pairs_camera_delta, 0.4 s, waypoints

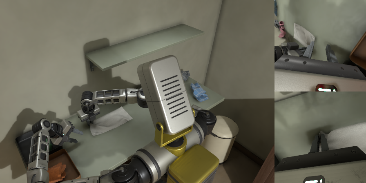R -267 178 1263, -9 68 73, 80 -38 46, 8. L -298 226 1116, 53 35 77, -59 81 4, 40. Base. Camera 917, 0 -80 -60

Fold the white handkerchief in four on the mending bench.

R: position x=+3 y=+0 z=+3 rotation rx=+0.0 ry=+0.1 rz=+0.0 grip=-3 | L: position x=+0 y=+0 z=+0
